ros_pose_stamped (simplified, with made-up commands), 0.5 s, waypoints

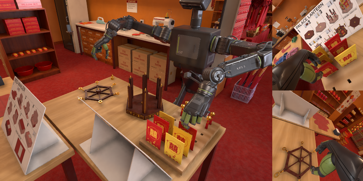R 523 -399 244, 1 1 -100, 86 -51 0, 52, tips 15 13 124, 24 81 126, 6 80 125, -10 40 66, -21 39 59. L 605 308 138, 0 0 -100, -100 3 0, 24, tips 15 -28 124, 24 -66 125, 6 -66 125, -10 -40 66, -22 -39 60. Base. Camera 1169 530 626, -63 -59 -50, -68 73 0
right_pose: {position: {x: 0.5227, y: -0.3988, z: 0.2440}, orientation: {x: -0.868, y: -0.497, z: -0.006, w: 0.001}}
right_gripper: {position: 0.0522}
right_thumb: {thumb_x: 0.0150, thumb_y: 0.0133, thumb_z: 0.1242}
right_index: {index_x: 0.0237, index_y: 0.0807, index_z: 0.1255}
right_middle: {middle_x: 0.0063, middle_y: 0.0803, middle_z: 0.1253}
right_ring: {ring_x: -0.0098, ring_y: 0.0403, ring_z: 0.0660}
right_little: {little_x: -0.0214, little_y: 0.0393, little_z: 0.0592}
left_pose: {position: {x: 0.6054, y: 0.3083, z: 0.1384}, orientation: {x: 0.695, y: -0.719, z: 0.000, w: 0.002}}
left_gripper: {position: 0.0236}
left_thumb: {thumb_x: 0.0147, thumb_y: -0.0275, thumb_z: 0.1243}
left_index: {index_x: 0.0239, index_y: -0.0660, index_z: 0.1252}
left_middle: {middle_x: 0.0060, middle_y: -0.0663, middle_z: 0.1250}
left_ring: {ring_x: -0.0097, ring_y: -0.0403, ring_z: 0.0657}
left_little: {little_x: -0.0217, little_y: -0.0393, little_z: 0.0596}
base: {forward: 0.0000, left: 0.0000, turn_left: 0.000}

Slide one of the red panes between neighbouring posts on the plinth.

right_pose: {position: {x: 0.5225, y: -0.3990, z: 0.2440}, orientation: {x: -0.868, y: -0.496, z: -0.006, w: 0.001}}
right_thumb: {thumb_x: 0.0152, thumb_y: 0.0133, thumb_z: 0.1242}
right_middle: {middle_x: 0.0061, middle_y: 0.0807, middle_z: 0.1252}
right_ring: {ring_x: -0.0099, ring_y: 0.0403, ring_z: 0.0660}
right_little: {little_x: -0.0211, little_y: 0.0391, little_z: 0.0593}
left_pose: {position: {x: 0.6068, y: 0.3093, z: 0.1170}, orientation: {x: 0.698, y: -0.716, z: -0.001, w: -0.001}}
left_gripper: {position: 0.0238}
left_thumb: {thumb_x: 0.0147, thumb_y: -0.0275, thumb_z: 0.1242}
left_index: {index_x: 0.0239, index_y: -0.0662, index_z: 0.1253}
left_middle: {middle_x: 0.0060, middle_y: -0.0665, middle_z: 0.1251}
left_ring: {ring_x: -0.0097, ring_y: -0.0403, ring_z: 0.0650}
left_little: {little_x: -0.0215, little_y: -0.0393, little_z: 0.0597}
base: {forward: 0.0000, left: -0.0001, turn_left: 0.000}
